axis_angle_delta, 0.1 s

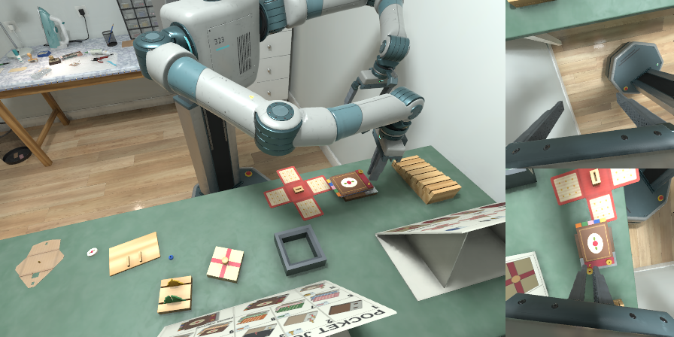R 653 105 81, 0 0 -100, -64 77 0, 15. L 446 375 112, -22 6 -97, -54 -84 8, 128. Base. Camera 804 -549 707, -52 46 -72, 70 71 -4

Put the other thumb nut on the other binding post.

right position: -0.1 0.0 -1.3; gripper: 0.9
left position: 0.0 0.0 0.0; rotation: 1.00 0.04 0.01 0.1
base: 0.0 0.0 0.0
